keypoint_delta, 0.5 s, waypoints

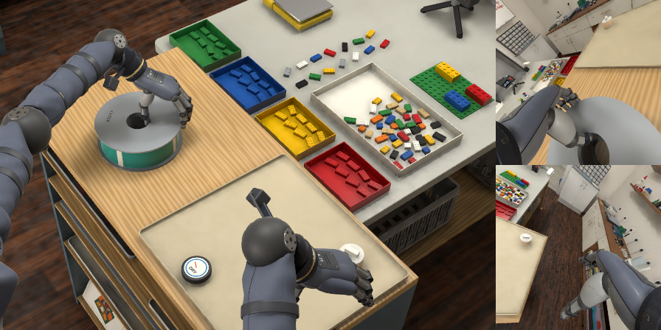R 145 1051 682, 0 100 0, 95 0 30, 96, tips 15 -12 123, 21 106 124, 4 106 125, -13 107 122, -28 104 102. L -157 1289 1302, 5 99 -9, -100 5 8, 65, tips 16 -7 124, 21 -87 125, 5 -86 126, -13 -85 121, -27 -83 109. Camera 2218, 2 74 67, 100 -3 0

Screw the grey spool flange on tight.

R500500501 L500501498496500504504500496t500502500i500497500m500497500r500497500l500497500
